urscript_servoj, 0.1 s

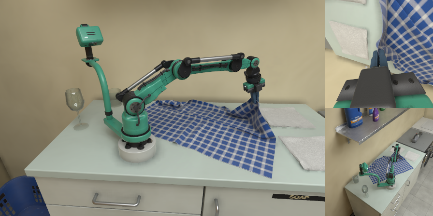R joints 22 59 90 1 71 95, 491 -197 136, 30 -11 -95, -84 44 -32, 2. Camera -315 -536 484, 57 69 -44, 77 -64 -2
servoj([0.3851, 1.0381, 1.5699, 0.0130, 1.2467, 1.6625])
rq_move(247)

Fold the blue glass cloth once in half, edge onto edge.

servoj([0.3903, 1.0721, 1.5757, 0.0314, 1.1465, 1.7857])
rq_move(235)
